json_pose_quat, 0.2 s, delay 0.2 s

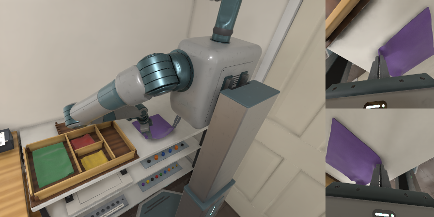R 369 -211 34, -1 35 -94, -85 -50 -18, 3. L 370 5 29, -1 -35 -94, 84 -51 18, 4. Base. Camera -319 550 855, 62 -56 -56, -60 -79 12
{"right": {"position": [0.369, -0.211, 0.034], "rotation": [0.156, -0.862, 0.474, 0.090], "gripper": 0.003}, "left": {"position": [0.370, 0.005, 0.029], "rotation": [0.154, 0.863, 0.473, -0.092], "gripper": 0.004}, "base": [0.000, 0.000, 0.000]}

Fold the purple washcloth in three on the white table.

{"right": {"position": [0.389, -0.213, 0.051], "rotation": [0.204, -0.778, 0.581, 0.126], "gripper": 0.005}, "left": {"position": [0.389, 0.006, 0.046], "rotation": [0.202, 0.781, 0.577, -0.127], "gripper": 0.006}}
